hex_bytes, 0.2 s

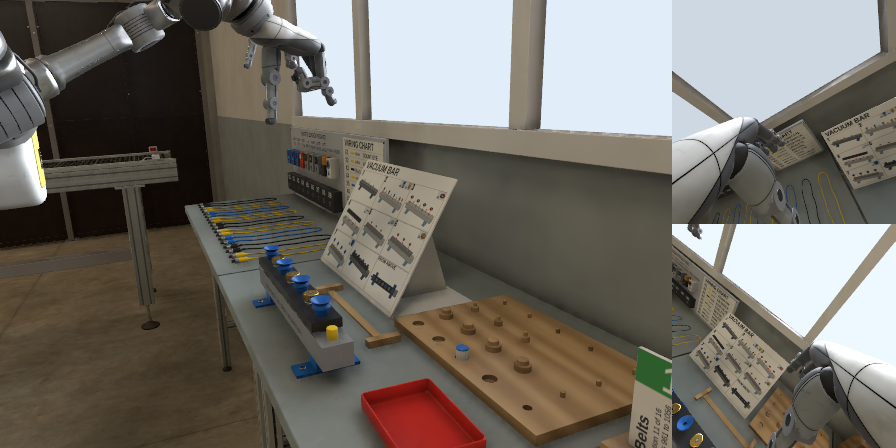R -57 12 838, 10 98 17, 79 -18 58, 74, tips 9 -10 133, 17 112 134, 6 47 81, -11 44 72. L -159 -91 1338, 0 100 0, -84 0 -54, 104, tips 9 10 133, 25 -112 135, 6 -113 135, -11 -113 131. Camera 415, -1 24 97, 100 5 0

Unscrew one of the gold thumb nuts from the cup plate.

7698AAAC37537FF8CD4AB800800800800800800800800800800800800800800800800800800000800800800800800800800800800800800800
